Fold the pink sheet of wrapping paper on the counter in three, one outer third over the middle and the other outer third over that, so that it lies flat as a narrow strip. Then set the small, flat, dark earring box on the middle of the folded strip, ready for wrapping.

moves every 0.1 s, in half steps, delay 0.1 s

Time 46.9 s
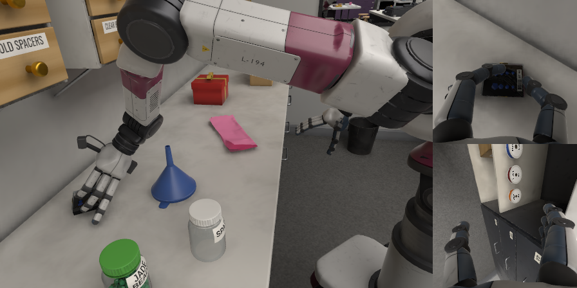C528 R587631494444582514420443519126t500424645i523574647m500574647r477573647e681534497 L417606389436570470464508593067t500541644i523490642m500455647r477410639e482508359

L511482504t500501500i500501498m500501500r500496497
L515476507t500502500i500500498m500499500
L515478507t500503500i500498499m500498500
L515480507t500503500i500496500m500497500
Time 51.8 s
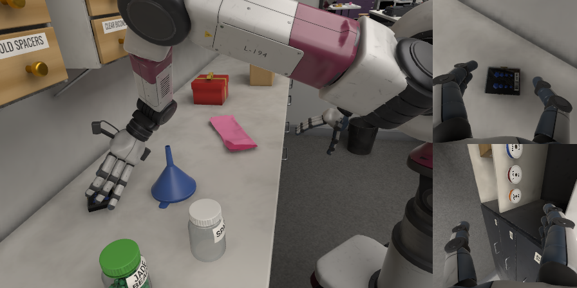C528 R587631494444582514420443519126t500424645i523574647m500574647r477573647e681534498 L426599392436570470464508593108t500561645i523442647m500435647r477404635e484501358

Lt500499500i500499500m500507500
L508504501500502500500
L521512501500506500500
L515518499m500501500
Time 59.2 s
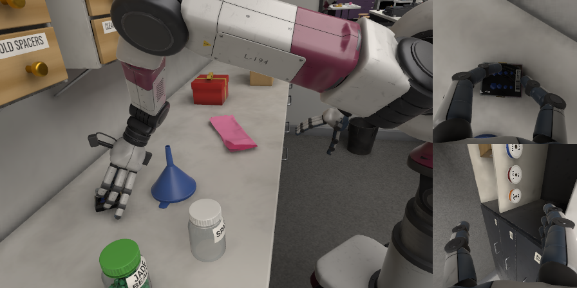C528 R587631494444582514420443519126t500424645i523574647m500574647r477573647e681534497 L429606391448582475467508594068t500538644i523482643m500453647r477417643e483504353

L508454522t500487498i500495501m500527497r500503501
L516448541t500480496i500503499m500534494r500502501
L522454566t500475494i500508497m500538492r500502501
L527472589t500472493i500509497m500539492r500503501e513488570
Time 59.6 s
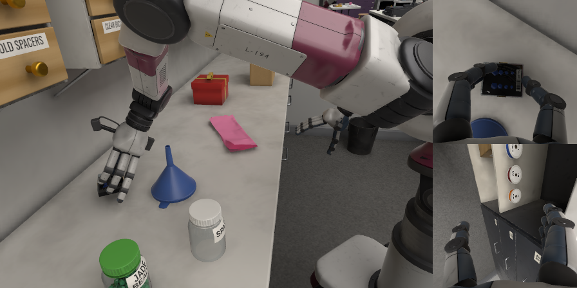C528 R587631494444582514420443519126t500424645i523574647m500574647r477573647e681534497 L432596400448582475467508594067t500539645i523481644m500454647r477420644e485499357

L528486604500502500500t500473493r500502501e512502584
L529494609t500476494i500501500m500533494e515510589
L531494609500502500500t500478495i500497501m500532495
L534496606500504500500t500481497i500495502m500530496r500501500
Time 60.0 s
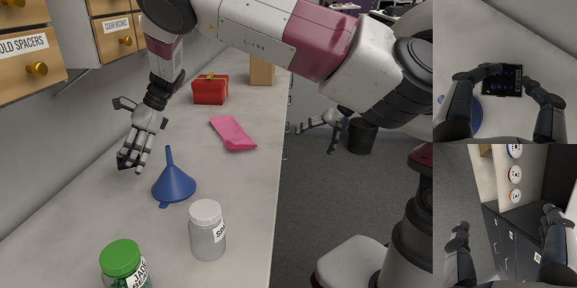C528 R587631494444582514420443519126t500424645i523574647m500574647r477573647e681534497 L439594423448582475468508594067t500538645i523485642m500453647r477422645e489500376

L539494606t500483497i500495502m500528496
L549494601t500484497i500496501e532514576
L559494595502502501500t500483497m500531495e535516573
L568496586502504501500t500482497i500499500m500533494e534512562
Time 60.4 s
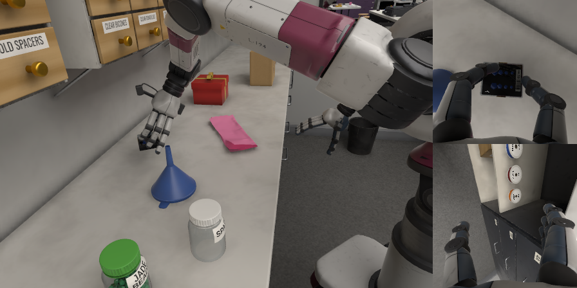C528 R587631494444582514420443519126t500424645i523574647m500574647r477573647e681534497 L447593442448582476469508595068t500539645i523481644m500453647r477423645e494502389

L578496577500504500500t500480496i500502499m500535494
L587496567t500478495i500504499m500536493
L596496559500502500500t500477495
L601496551m500536493e542494539
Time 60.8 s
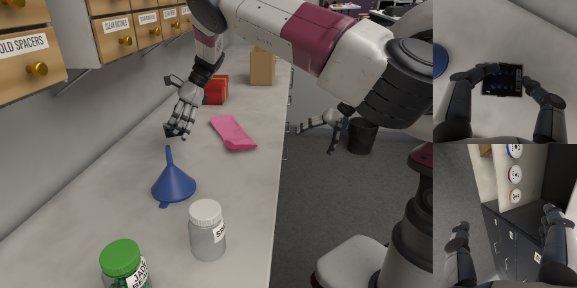C528 R587631494444582514420443519126t500424645i523574647m500574647r477573647e681534497 L468592460447582477472508596067t500539645i523483643m500454647r477423645e505503406

L604496543500502500500t500478496i500501500m500532495e542496537
L602498540500502500500t500480496i500499500m500530495e545496536
L605496539500502500500i500498501m500530496e551496538
L606500537501502498500t500482497i500497501m500529496e551504542
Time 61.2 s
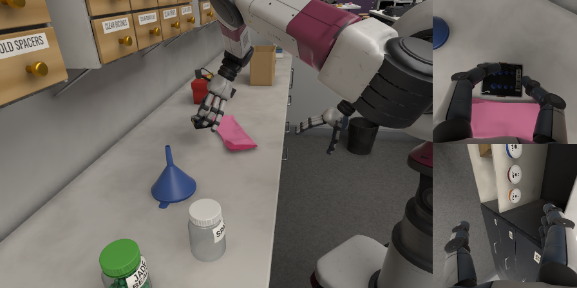C528 R587631494444582514420443519126t500424645i523574647m500574647r477574647e681534497 L490592469446581478473508596067t500539645i523483643m500453647r477423645e515503414

L599500539501502498500m500531496e553502537
L578516530m500532495e544516534
L554532520500502500500e532526530
L528526511t500481496m500534494e517520518
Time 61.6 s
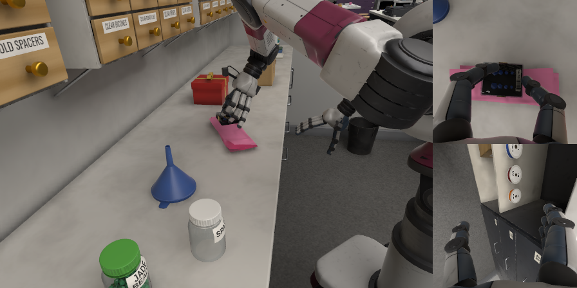C528 R587631494444582514420443519126t500424645i523574647m500574647r477574647e681534497 L508595476446582479474508596068t500539645i523481644m500454647r477423645e525506422

hold
L501500498t500480496i500501500
hold
L497504501
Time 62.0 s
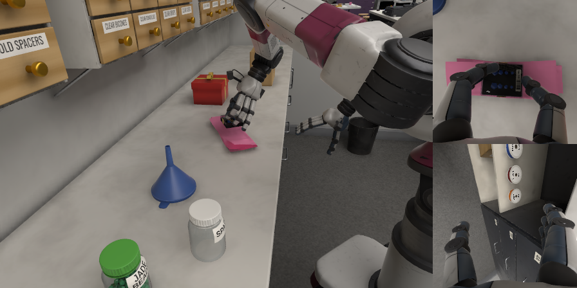C528 R587631494444582514420443519126t500424645i523574647m500574647r477574647e681534497 L509596476446582479475508596067t500539645i523482644m500454647r477423645e525506422

L498518499
L499532497m500533495
L499534497
L498528499
